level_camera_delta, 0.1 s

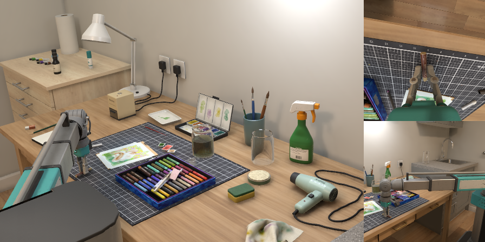R -411 803 1561, 0 100 0, -76 0 65, 10. Camera 826, -3 38 92, 100 7 0

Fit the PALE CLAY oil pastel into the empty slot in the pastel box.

R500474500500500500490
